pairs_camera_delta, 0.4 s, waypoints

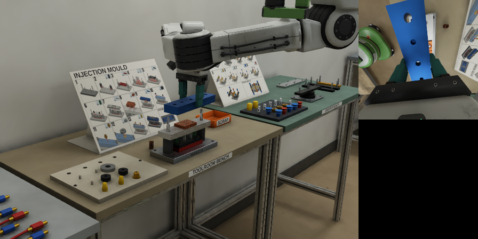R 39 -62 1487, -2 95 30, -80 -20 57, 56. Base. Camera 570, 2 -95 -30

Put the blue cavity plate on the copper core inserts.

position x=+13 y=+17 z=+4 rotation rx=-0.1 ry=+3.9 rz=+1.2 grip=-11 | base forward=+0 left=+0 turn_left=+0.0
